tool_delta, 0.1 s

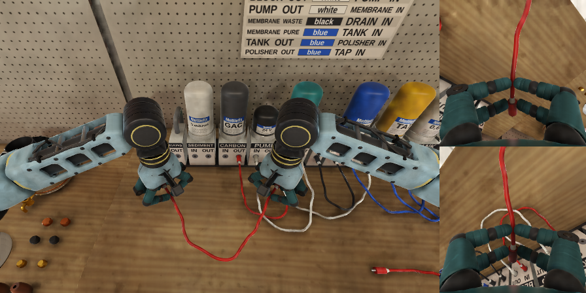R 133 437 272, 1 100 1, -78 0 62, 2, tips 19 -8 109, 19 9 109, -19 14 108, -19 -13 108. L -126 437 272, 0 100 1, -79 0 -61, 2, tips 19 8 109, 19 -9 109, -19 -13 108, -19 13 108. Base. Head 0 45. Camera 570, 0 71 71, 100 0 0

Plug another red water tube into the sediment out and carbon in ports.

R500499500500500500498t500503498i500495497m500497498r500503498 L501499500500500500499t500497498i500505497m500504498r500496498 B505523500 E500499
